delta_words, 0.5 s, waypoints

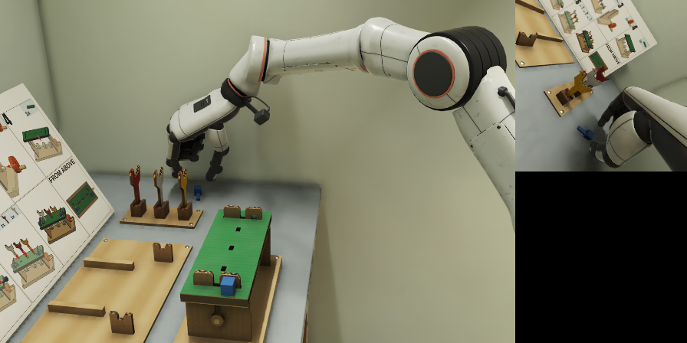R -136 488 1079, -6 97 25, -99 -4 -12, 20, tips 21 38 176, 22 96 178, 9 62 105, -14 57 94, -30 55 84. Base. Camera 534, 0 41 91, 100 1 0

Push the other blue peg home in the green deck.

R left 1 down 3 tipaway 0 open 1t500500500i500499500m500500500r500500500l500501500 B500500500
